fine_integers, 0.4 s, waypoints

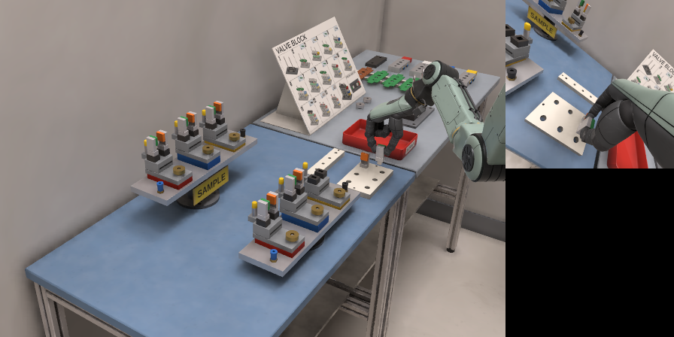R 408 -471 959, 1 0 -100, 97 -23 1, 5, tips 19 39 148, 21 74 149, 8 52 81, -13 48 73. Base. Camera 228 1074 1763, 29 -82 -50, -94 -34 0
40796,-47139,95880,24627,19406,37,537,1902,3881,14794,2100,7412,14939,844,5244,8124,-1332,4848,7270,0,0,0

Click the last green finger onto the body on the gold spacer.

45463,-38326,100675,24677,19463,-44,0,2074,5453,14306,2343,5839,14440,848,5349,7643,-1335,5030,6822,10,1,-3
